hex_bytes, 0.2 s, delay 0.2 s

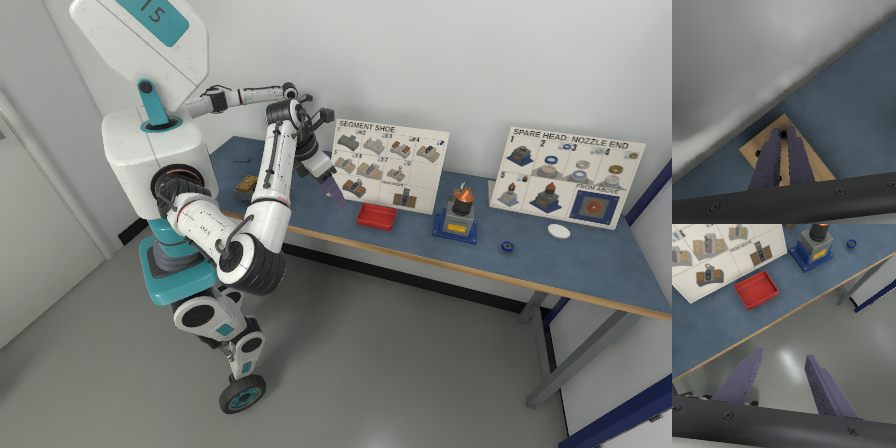R -7 493 661, 36 91 22, 52 0 -85, 64. L -157 729 1400, 15 98 14, 68 0 -74, 11. Base. Camera 779, 0 67 75, 100 0 0

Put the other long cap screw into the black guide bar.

8008008008008008008098228056E77FA80481EFFF800800800
